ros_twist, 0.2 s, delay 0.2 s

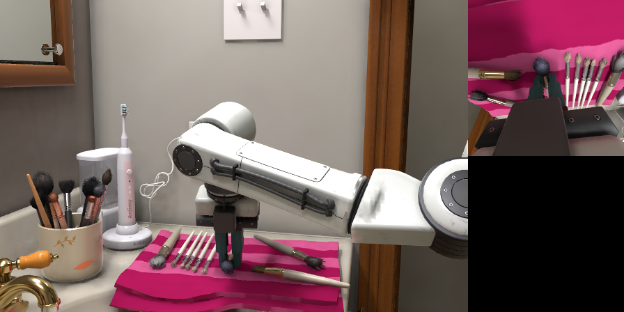R 675 360 27, 24 -19 -95, 62 78 0, 13. Camera -27 770 322, 85 -50 -15, -51 -86 0

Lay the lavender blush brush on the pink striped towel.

twist: {linear: {x: -0.002, y: -0.004, z: -0.005}, angular: {x: 0.00, y: 0.00, z: 0.00}}
gripper: {position: 0.010}
